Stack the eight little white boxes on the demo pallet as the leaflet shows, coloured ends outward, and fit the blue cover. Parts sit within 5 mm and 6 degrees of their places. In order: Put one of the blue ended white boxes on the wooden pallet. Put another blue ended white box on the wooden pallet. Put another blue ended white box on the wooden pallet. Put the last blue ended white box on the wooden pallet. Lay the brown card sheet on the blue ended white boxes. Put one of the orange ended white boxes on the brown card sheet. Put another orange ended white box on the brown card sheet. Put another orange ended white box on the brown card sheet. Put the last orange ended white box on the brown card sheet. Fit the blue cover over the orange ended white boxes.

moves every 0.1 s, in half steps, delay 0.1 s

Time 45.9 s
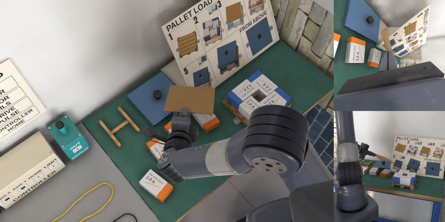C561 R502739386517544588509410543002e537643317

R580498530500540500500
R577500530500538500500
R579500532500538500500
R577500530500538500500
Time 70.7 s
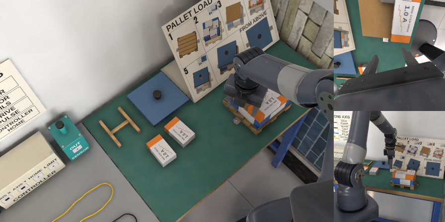C561 R537749388501600500591499458068e567636331

R428516479499462502500
R427520478500462500500
R428518476502462501500
R430514473500462503500
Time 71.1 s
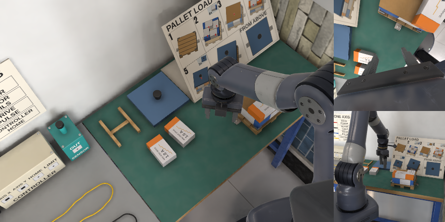C561 R520753383501600500599499486068e558639333

R430516473499462502500
R429518474499462502500
R428518476500462500500
R430514477500464500500
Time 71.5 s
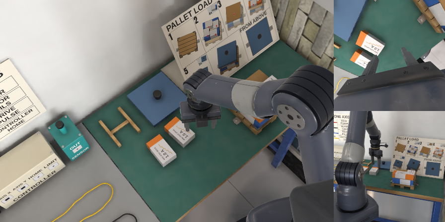C561 R505757378500600500599500515068e549643333

R430516477499462502500
R431520476499462502500
R431524476500462500500
R431528478502464501500
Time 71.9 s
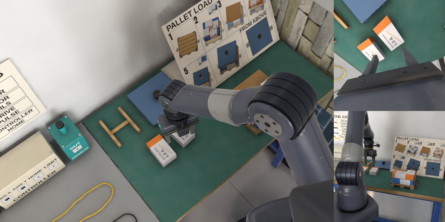C561 R489761372501600500590499543068e538649333

R443526482500472503500
R458522483499482502500
R477516490499490502500
R494508495
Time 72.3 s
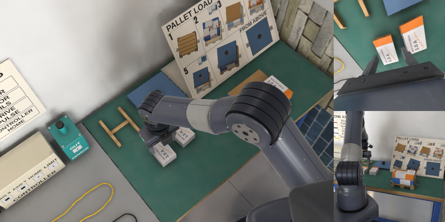C561 R477767369500600500581500559068e531654333

R501502498
R501500498
hold
hold
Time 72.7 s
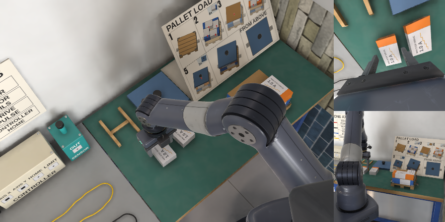C561 R476768369500600500580500560068e531654334

R502518497
R504536495
R504540495
R504530498
R503516500
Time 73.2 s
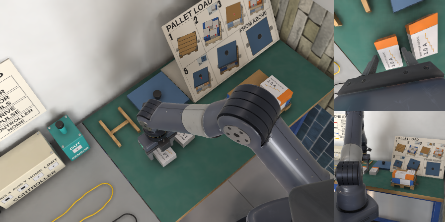C561 R477775368500600500580500559068e528658335

hold
hold
R503498500500500500479
hold
